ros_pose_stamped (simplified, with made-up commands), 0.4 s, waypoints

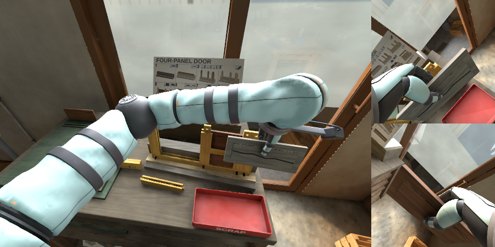R 453 -481 1207, 0 0 -100, 100 0 0, 9, tips 12 26 104, 20 47 106, 5 48 105. L 436 -103 1136, -15 -1 -99, -99 -2 15, 9, tips 13 -29 104, 20 -50 105, 6 -50 105. Base. Head 14 36. Camera 107 17 1459, 75 20 -63, 25 -97 -2
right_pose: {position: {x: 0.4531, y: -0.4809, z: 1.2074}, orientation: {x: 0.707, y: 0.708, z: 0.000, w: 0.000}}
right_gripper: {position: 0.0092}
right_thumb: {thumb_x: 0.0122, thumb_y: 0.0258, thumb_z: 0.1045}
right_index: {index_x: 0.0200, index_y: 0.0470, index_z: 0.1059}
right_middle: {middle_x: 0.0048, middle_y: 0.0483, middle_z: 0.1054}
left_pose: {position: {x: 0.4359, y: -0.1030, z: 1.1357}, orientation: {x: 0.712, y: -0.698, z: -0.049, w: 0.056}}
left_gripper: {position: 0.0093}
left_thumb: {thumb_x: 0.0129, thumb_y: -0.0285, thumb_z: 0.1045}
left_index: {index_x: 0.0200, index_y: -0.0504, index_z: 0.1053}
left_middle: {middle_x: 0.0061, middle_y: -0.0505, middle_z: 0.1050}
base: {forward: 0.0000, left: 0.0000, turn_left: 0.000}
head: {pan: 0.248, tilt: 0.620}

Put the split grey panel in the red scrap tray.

right_pose: {position: {x: 0.4534, y: -0.4793, z: 1.2082}, orientation: {x: 0.707, y: 0.708, z: -0.001, w: 0.000}}
right_gripper: {position: 0.0000}
right_thumb: {thumb_x: 0.0140, thumb_y: 0.0400, thumb_z: 0.1003}
right_index: {index_x: 0.0181, index_y: 0.0380, index_z: 0.1027}
right_middle: {middle_x: 0.0052, middle_y: 0.0441, middle_z: 0.1032}
left_pose: {position: {x: 0.4062, y: -0.0639, z: 1.0274}, orientation: {x: 0.704, y: -0.655, z: -0.184, w: 0.204}}
left_gripper: {position: 0.0000}
left_thumb: {thumb_x: 0.0145, thumb_y: -0.0415, thumb_z: 0.1004}
left_index: {index_x: 0.0191, index_y: -0.0447, index_z: 0.1036}
left_middle: {middle_x: 0.0054, middle_y: -0.0450, middle_z: 0.1026}
base: {forward: 0.0000, left: -0.0002, turn_left: 0.000}
